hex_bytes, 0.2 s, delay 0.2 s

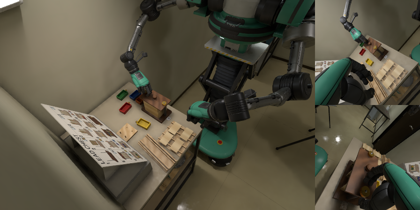R -138 733 700, -1 100 -1, 63 0 -78, 36, tips 15 21 125, 24 72 126, 6 72 125, -10 40 65, -21 39 58. L 107 562 357, -7 100 -5, 58 0 -81, 13, tips 15 -33 124, 24 -61 125, 7 -61 125, -10 -40 66, -21 -39 60. Base. Camera 1672, -7 78 63, 100 9 0

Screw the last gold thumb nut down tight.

7FF7FD806818805437A13800800800800800800800800800800800800800800800800800800800800800DCD800800800800800800800800800800800800800800800800800800
